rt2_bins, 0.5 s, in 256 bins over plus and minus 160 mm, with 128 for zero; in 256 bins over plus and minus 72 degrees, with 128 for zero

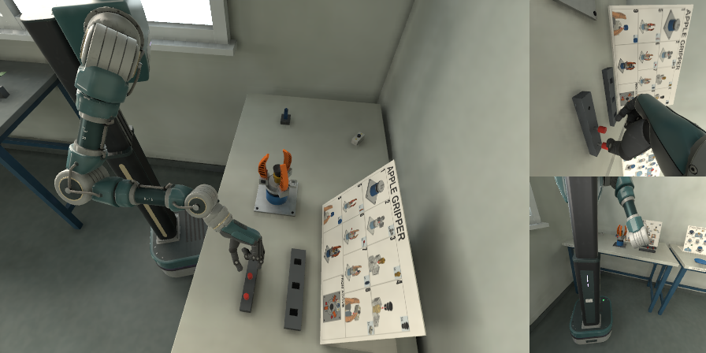R 283 -533 879, -6 -70 -71, 100 -9 0, 22, tips 14 21 124, 15 72 125, 6 43 74, -10 40 66, -22 39 59. Base. Camera 269 -827 1653, 12 60 -79, 98 -21 -1

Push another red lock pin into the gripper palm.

0 127 119 104 128 128 128 223 128 133 128 128 121 128 128 128 128 128 128 128 128 128 128 128 128 128
